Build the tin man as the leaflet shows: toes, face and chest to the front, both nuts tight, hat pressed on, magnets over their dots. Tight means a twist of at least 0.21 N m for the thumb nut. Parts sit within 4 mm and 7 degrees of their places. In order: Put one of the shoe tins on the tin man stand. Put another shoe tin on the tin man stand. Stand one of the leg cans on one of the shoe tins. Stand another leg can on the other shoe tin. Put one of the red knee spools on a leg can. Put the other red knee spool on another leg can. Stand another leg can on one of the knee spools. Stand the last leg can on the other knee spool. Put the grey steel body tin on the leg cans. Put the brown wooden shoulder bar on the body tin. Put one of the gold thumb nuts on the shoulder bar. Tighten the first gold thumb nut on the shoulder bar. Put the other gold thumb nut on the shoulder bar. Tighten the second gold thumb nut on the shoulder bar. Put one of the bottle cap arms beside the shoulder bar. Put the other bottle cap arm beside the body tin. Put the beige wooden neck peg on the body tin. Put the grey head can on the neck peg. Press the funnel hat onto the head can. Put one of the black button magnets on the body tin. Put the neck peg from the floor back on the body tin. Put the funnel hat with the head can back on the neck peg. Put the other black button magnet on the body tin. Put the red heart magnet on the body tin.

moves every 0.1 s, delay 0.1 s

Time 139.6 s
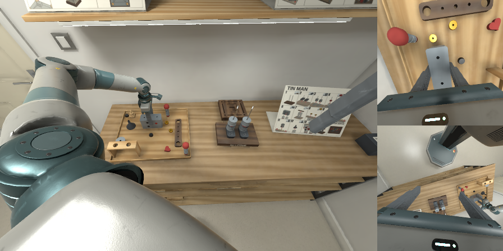C551 R576555282482598509408480534128e651522231 L442678405499600500506500400055e395563351 E536551

L547453486
L551452483500501500500
L553453480
L554454480
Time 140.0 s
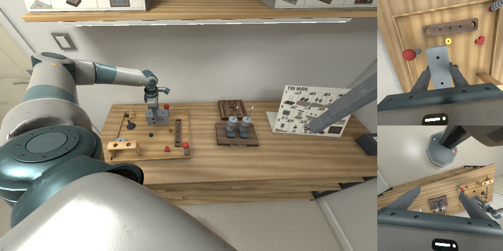C550 R576555282482598509408480534128e651522231 L457664401499600500506500400055e396560353 E536551

L554454480500501500500
L554454481500502500500
L555455480e528491517
L556455481e533490519
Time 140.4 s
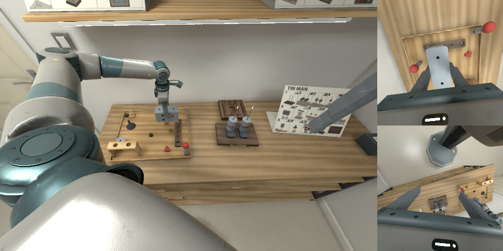C551 R575555282482598509408480534128e650522231 L474650395499600501504501400055e403558357 E536551

L558457482499502500500e537489520
L559459484
L561461486500502500500
L563463487500502500500
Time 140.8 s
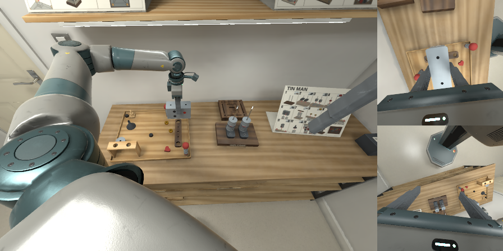C550 R575555282482598509408480534128e650522231 L493637390499600500503500400055e415555364 E536551

L565465489
L566468491500502499500
L567471494e562491515
L568474497500502499500e567489513
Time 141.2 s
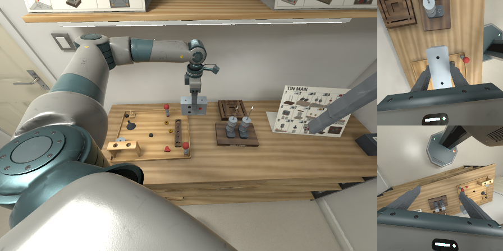C551 R575555282482598509408480534128e650522231 L513626387499600500501500400055e432552369 E536551

L570478500
L570481503501502500500
L571484505501502500500
L570487507
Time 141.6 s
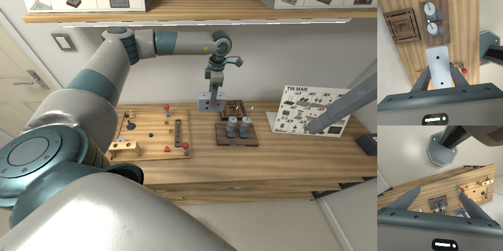C551 R575555282482598509408480534128e650522231 L535620388499600499499499400055e454549372 E536551

L569491508
L565494509501501499500
L555498508
L542501506
